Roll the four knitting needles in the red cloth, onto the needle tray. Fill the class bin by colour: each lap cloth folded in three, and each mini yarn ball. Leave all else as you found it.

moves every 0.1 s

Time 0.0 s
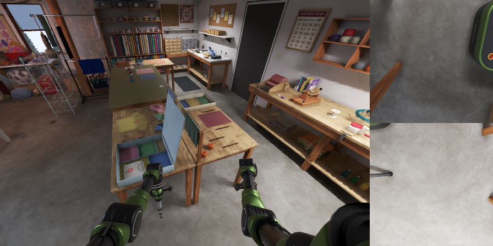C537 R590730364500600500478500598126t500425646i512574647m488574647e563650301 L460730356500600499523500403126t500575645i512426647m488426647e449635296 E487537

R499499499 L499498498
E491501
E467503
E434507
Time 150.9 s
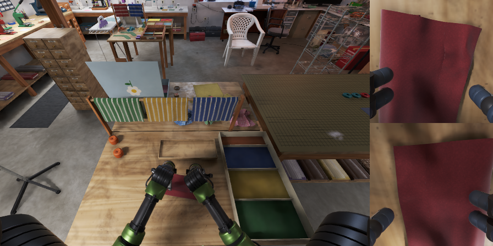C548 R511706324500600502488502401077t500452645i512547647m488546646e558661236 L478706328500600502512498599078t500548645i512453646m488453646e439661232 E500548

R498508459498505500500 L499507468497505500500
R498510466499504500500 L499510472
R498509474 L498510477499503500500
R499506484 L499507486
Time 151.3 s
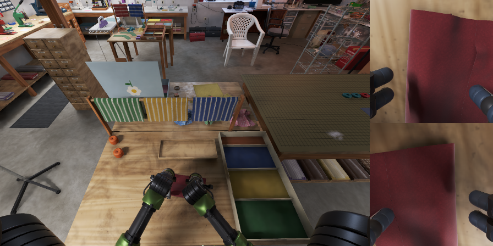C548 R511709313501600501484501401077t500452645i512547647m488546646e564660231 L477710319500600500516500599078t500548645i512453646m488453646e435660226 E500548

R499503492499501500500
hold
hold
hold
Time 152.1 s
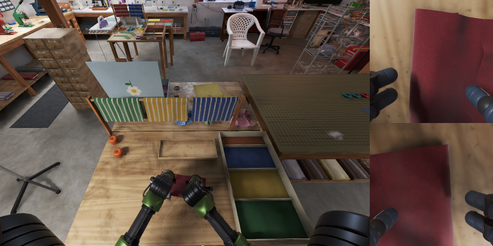C548 R511711312501600500483500401068t500457645i512542647m488542646e565660230 L477711318501600500516500599069t500544645i512458646m488458646e434659224 E500548

R500509499i500498500m500498500 L500508500499500500500i500503500m500502500
R500509500499500501500t500511499i500492499m500492499 L500508500t500489499i500509500m500509500
R500510499t500503500i500498500m500498500 L500509499t500497500i500503500m500503500
R501510499t500499500 L500509499t500490499i500508499m500509499
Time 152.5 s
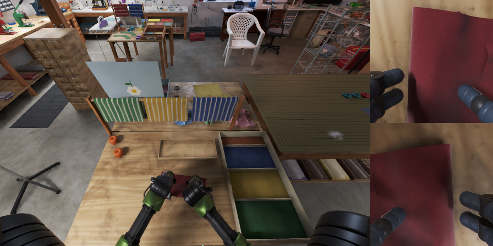C548 R511715312500600499483499401056t500464645i512537646m488537646e564660230 L477714318501600499516501599056t500536645i512464646m488464647e434659225 E500548

R501510499 L500509499t500504500i500498500m500498500
R501509499 L500509499
R500507499 L500508499t500506501
R500505499 L500506499
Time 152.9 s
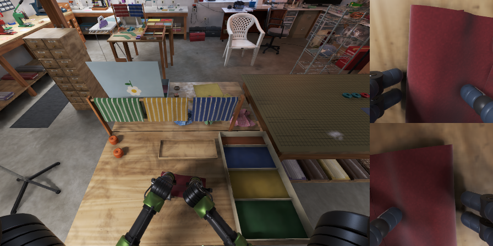C548 R511718312500600499483498401061t500461645i512538647m488538646e564660230 L477717318501600499516501599060t500540645i512462646m488462647e434659225 E500548

R500503500
R500502500
hold
hold
Rt500504501i500496500m500496500 Lt500496500i500504500m500504500
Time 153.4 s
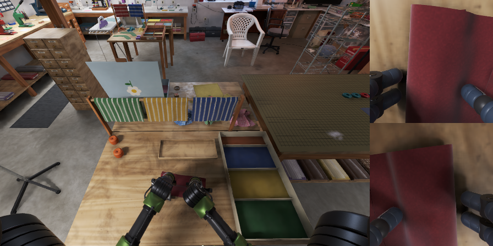C548 R511718313500600499483499401060t500461645i512538647m488538646e564660231 L477718318501600499516501599061t500540646i512462646m488462647e434659225 E500548

Rt500505500i500495500m500495500 Lt500495500i500505500m500505500
Ri500495500 Lm500505500
Rt500505500i500495500m500495500 Lt500495500i500505500m500505500
Rt500505500i500495500m500495500 Lt500495500i500505500m500505500
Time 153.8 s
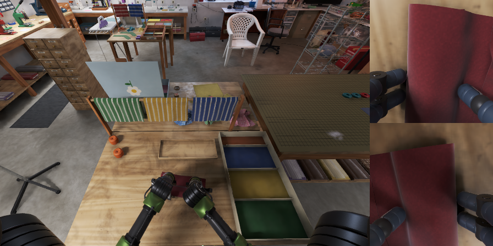C548 R511718313500600499483499401052t500465645i512534647m488533647e564660230 L477718318501600499516501599052t500536646i512467646m488467647e434659225 E500548

Ri500495500m500495500 Lt500495500i500505500m500505500
Rt500504500i500495500m500495500 Lt500495500i500505500m500505500
Rt500504500i500495500m500495500 Lt500495500i500505500m500505500
Rt500504500i500495500m500495500 Lt500499500i500505500m500505500
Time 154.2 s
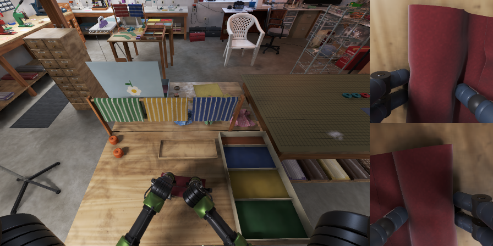C548 R511718313500600499483499401045t500467645i512529647m488530647e564660230 L477718318501600499516501599045t500533646i512471647m488470647e434659225 E500548

Rt500500501i500494500m500495500 Li500505500m500506500
Rm500494499 Lt500498499i500501499m500502499
Ri500494499m500494499 Lt500493499i500504499m500504499
Ri500493500m500494500 Lt500489498i500506498m500506498
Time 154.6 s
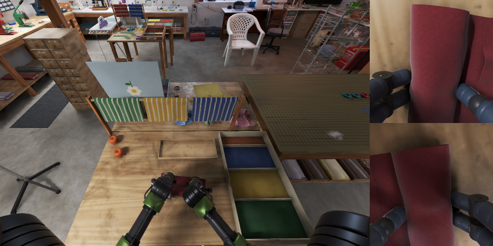C548 R511718313500600499483499401044t500466646i512527647m488528647e564660231 L477718318501600499516501599045t500533646i512472647m488472647e434659225 E500548

Rt500501500
Rt500502499i500498499m500498499
Rt500507498i500495498m500495498
Rt500511498i500493498m500493498
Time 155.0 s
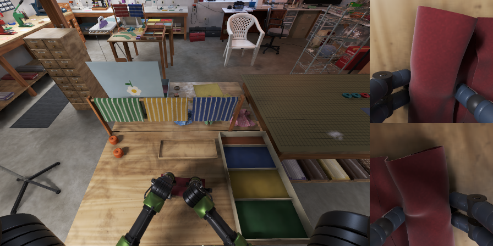C548 R511718313500600499483499401044t500465645i512526647m488526647e564660231 L477718318501600499516501599042t500531645i512472646m488472646e434659225 E500548

Ri500492498
hold
hold
hold
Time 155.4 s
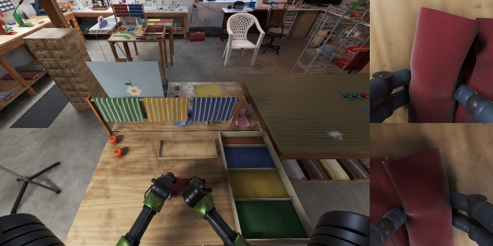C548 R511718313500600499483499401042t500467645i512525647m488526647e564660230 L477718318501600499516501599042t500531645i512472646m488472646e434659225 E500548

hold
hold
hold
R500500498i500493498 L500498500
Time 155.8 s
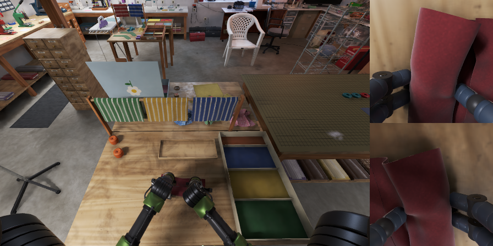C548 R511718313500600499483499401042t500467645i512525647m488526647e564660230 L477718318501600499516501599042t500531645i512472646m488472646e434659225 E500548

R500498499t500508499m500494499 L500496500t500493499i500505499m500505499
R500494499t500507499i500494499 L500493501t500494499
R501491500m500495499 L500490501i500504499m500504499
R501489501t500507499i500495499 L500489501t500495499
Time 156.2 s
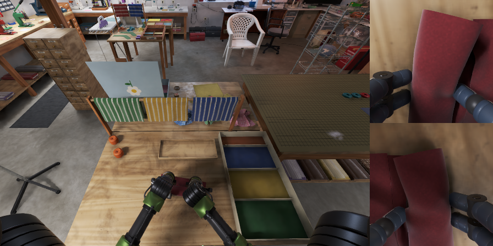C548 R511716313500600499483499401041t500467645i512525647m488525647e564660230 L477716318501600499516501599038t500529645i512473646m488473646e434659225 E500548

R500489501t500506499 L500489500t500496500i500504500m500504500
R500490501 L500491500t500497500m500503500
R499492500t500502500 L500492500i500503500m500503500
R500495500t500501500i500498500 Lt500497500i500503500m500503500
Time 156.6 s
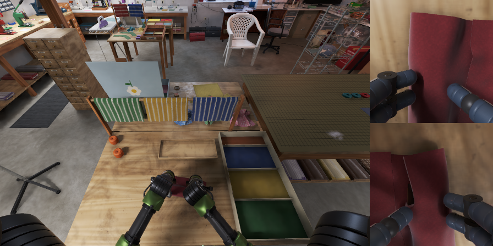C548 R511713313500600499483499401032t500472644i512521646m488522646e564660231 L477713318501600499516501599031t500525645i512477646m488477646e434659225 E500548

Rt500502500i500498500m500498500 Lt500499501i500502501m500502501
Rt500501501i500498501m500498501 Lt500497501i500503501m500503501
Rt500503501i500497501m500497501 Lt500496501i500504501m500504501
Rt500503501i500496501m500496501 Lt500495500i500505500m500505500
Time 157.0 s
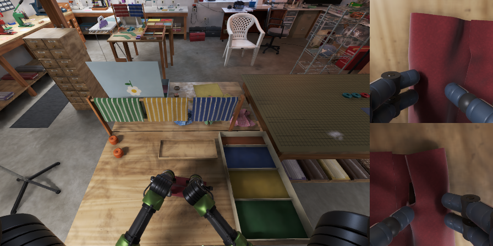C548 R511713313500600499483499401028t500474645i512519647m488520647e564660231 L477712319501600499516501599025t500522646i512480647m488480647e435659225 E500548

Rt500504500i500495500m500495500 Lt500495500i500506500m500506500
Rt500505500i500494500m500494500 Lt500494500i500506500m500506500
Rt500505500i500494500m500494500 Lt500495500i500505500m500506500
Rt500505500i500494500m500494500 Lt500495500i500506500m500506500
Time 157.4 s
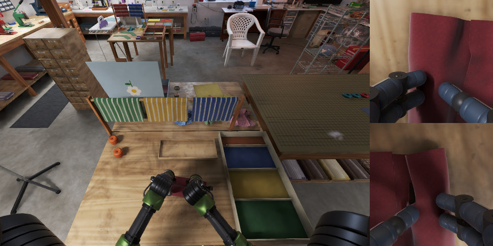C548 R511713313500600499483499401017t500479645i512513647m488514647e564660231 L477712319501600499516501599012t500515646i512487647m488487647e435659225 E500548

Rt500505500i500494500m500494500 Lt500494500i500506500m500506500
Rt500505500i500494500m500494500 Lt500495500i500506500m500506500
Rt500505500i500494500m500494500 Lt500495500i500506500m500506500
Rt500505500i500494499m500494499 Lt500494500i500506500m500506500
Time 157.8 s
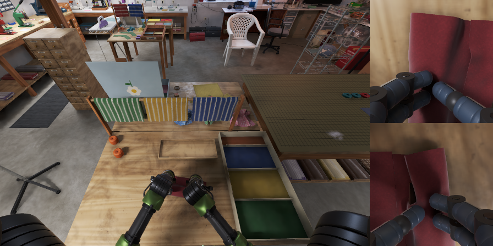C548 R511713313500600499483499401005t500485645i512506647m488507647e564660231 L477712319501600499516501599000t500509646i512493647m488493647e435660225 E500548

Rt500505500i500494499m500494499 Li500506500m500506500
Rt500505500m500494500 Lt500494499i500505499m500505499
Rt500505500 Lt500497499i500503499
Rt500505500m500497500 Lt500493497i500505497m500506497
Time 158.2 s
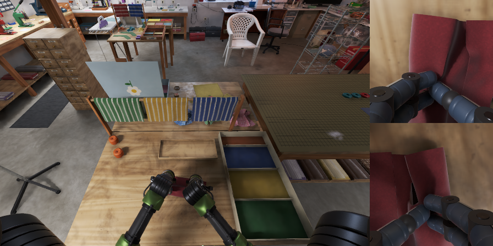C548 R511713313500600499483499401000t500490646i512501647m488501647e564660231 L477712319501600499516501599000t500506646i512497647m488497648e435660225 E500548

Rt500506500
Rt500506499 Li500505498
Rt500507499
Rt500505498i500497499m500496498
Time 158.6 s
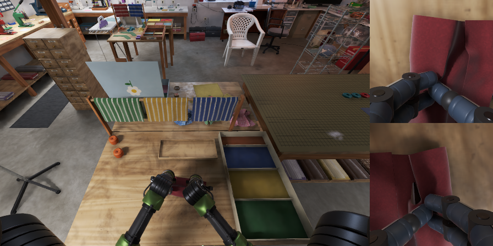C548 R511713313500600499483499401000t500493647i512502647m488502648e564660231 L477712319501600499516501599000t500505646i512497647m488497647e435659225 E500548

Rt500506497i500495498m500494497
Rt500506497i500494498m500494497
R500499499t500500498i500501499m500501499 L500499500t500500499i500498499m500499499
R500497499t500483501i500519502m500514501 L500498500t500517501i500481501m500481501
